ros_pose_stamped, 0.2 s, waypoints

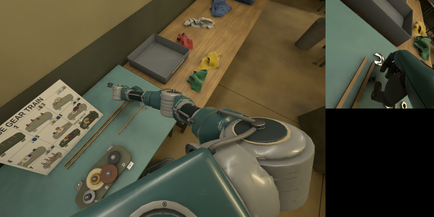R 604 -63 863, 0 0 -100, 50 -87 0, 13, tips 17 27 106, 18 67 107, 7 44 75, -10 40 66, -21 39 59. Base. Camera 111 -29 1614, 40 -19 -90, -43 -90 0
pose: {position: {x: 0.6044, y: -0.0629, z: 0.8626}, orientation: {x: -0.966, y: -0.258, z: 0.002, w: 0.000}}
gripper: {position: 0.0133}
thumb: {thumb_x: 0.0172, thumb_y: 0.0272, thumb_z: 0.1065}
index: {index_x: 0.0175, index_y: 0.0670, index_z: 0.1075}
middle: {middle_x: 0.0066, middle_y: 0.0439, middle_z: 0.0745}
ring: {ring_x: -0.0097, ring_y: 0.0402, ring_z: 0.0664}
little: {little_x: -0.0209, little_y: 0.0390, little_z: 0.0593}
base: {forward: 0.0000, left: 0.0000, turn_left: 0.000}

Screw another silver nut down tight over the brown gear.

pose: {position: {x: 0.6056, y: -0.0615, z: 0.8598}, orientation: {x: -0.965, y: -0.262, z: -0.001, w: -0.002}}
gripper: {position: 0.0130}
thumb: {thumb_x: 0.0178, thumb_y: 0.0272, thumb_z: 0.1059}
index: {index_x: 0.0175, index_y: 0.0675, index_z: 0.1075}
middle: {middle_x: 0.0066, middle_y: 0.0440, middle_z: 0.0745}
ring: {ring_x: -0.0098, ring_y: 0.0403, ring_z: 0.0658}
little: {little_x: -0.0207, little_y: 0.0391, little_z: 0.0594}
base: {forward: -0.0001, left: 0.0001, turn_left: 0.001}
